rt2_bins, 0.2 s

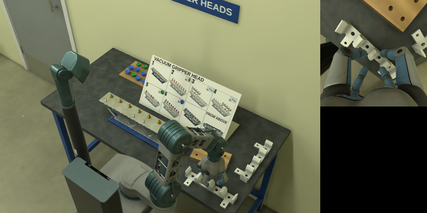R 311 -243 83, 0 0 -100, 0 -100 0, 57, tips 0 -38 157, 38 0 157, 0 37 157, -37 0 157. Base. Camera -600 -693 1579, 54 44 -71, 61 -80 -3

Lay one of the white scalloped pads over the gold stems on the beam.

0 128 128 128 128 128 128 182 128 133 127 121 128 126 128 122 126 135 128 126 128 128 128
